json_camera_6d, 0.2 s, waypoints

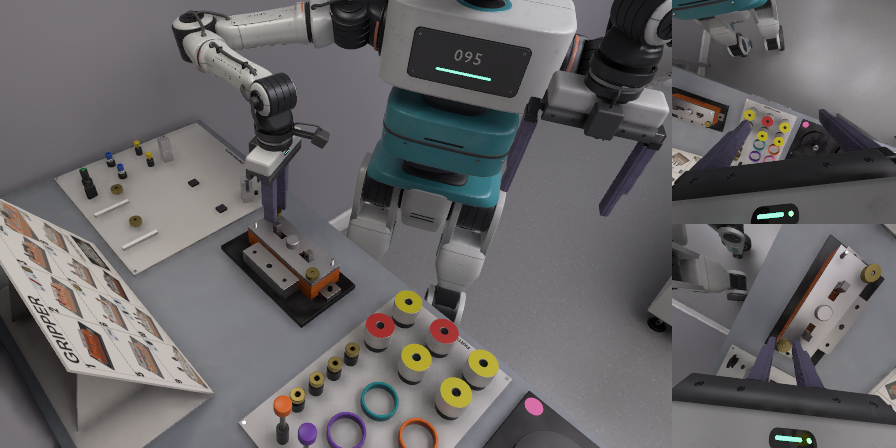R -122 -29 987, -8 71 70, -39 63 -67, 31. L 314 -45 701, -8 70 71, 95 26 -15, 128. Base. Camera 1613, 8 -70 -71
{"right": {"position": [-0.122, -0.029, 0.987], "rotation": [0.919, 0.324, -0.224, -0.386, 0.630, -0.673], "gripper": 0.031}, "left": {"position": [0.314, -0.045, 0.701], "rotation": [0.291, -0.662, 0.691, 0.954, 0.259, -0.153], "gripper": 0.128}, "base": [0.000, 0.000, 0.000]}

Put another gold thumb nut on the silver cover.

{"right": {"position": [-0.121, -0.033, 0.983], "rotation": [0.918, 0.325, -0.225, -0.388, 0.630, -0.673], "gripper": 0.038}, "left": {"position": [0.314, -0.045, 0.701], "rotation": [0.291, -0.662, 0.691, 0.954, 0.259, -0.153], "gripper": 0.128}, "base": [0.000, 0.000, 0.000]}
